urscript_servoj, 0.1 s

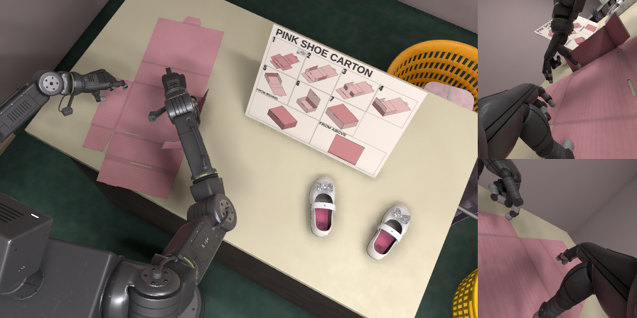R joints 42 11 -41 71 29 -46 6, 664 -26 51, 23 13 -96, 84 46 27, 81, tips 13 -11 103, 20 87 105, 5 90 105, -8 34 55, -18 33 50. L joints 46 34 -51 71 95 -42 -52, 621 133 43, 18 -28 -94, -52 79 -33, 39, tips 13 -4 96, 13 -74 97, 5 -37 62, -8 -34 56, -18 -33 50. Torso joints 655. Base. Camera 41 -376 1281, 35 8 -93, 23 -97 0
servoj([0.7398, 0.1974, -0.7121, 1.2357, 0.5074, -0.8093, 0.1055]) # right
rq_move(0) # right
set_thumb([0.013, -0.011, 0.103]) # right
set_index([0.020, 0.087, 0.105]) # right
set_middle([0.005, 0.090, 0.105]) # right
set_ring([-0.008, 0.034, 0.055]) # right
set_little([-0.018, 0.033, 0.050]) # right
servoj([0.7983, 0.6010, -0.8942, 1.2309, 1.6523, -0.7361, -0.9001]) # left
rq_move(133) # left
set_thumb([0.013, -0.004, 0.096]) # left
set_index([0.013, -0.074, 0.097]) # left
set_middle([0.005, -0.037, 0.062]) # left
set_ring([-0.008, -0.034, 0.056]) # left
set_little([-0.018, -0.033, 0.050]) # left
set_torso([0.655])
set_base([0.000, 0.000, 0.0000])

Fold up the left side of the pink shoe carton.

servoj([0.7262, 0.1769, -0.7196, 1.1515, 0.5051, -0.7312, 0.0827]) # right
set_index([0.020, 0.089, 0.104]) # right
set_ring([-0.008, 0.034, 0.056]) # right
set_little([-0.018, 0.033, 0.051]) # right
servoj([0.7586, 0.6029, -0.7851, 1.0958, 1.8557, -0.9066, -1.2431]) # left
rq_move(132) # left
set_thumb([0.013, -0.004, 0.095]) # left
set_middle([0.005, -0.037, 0.063]) # left
set_little([-0.018, -0.033, 0.051]) # left
set_base([0.000, 0.000, 0.0005])
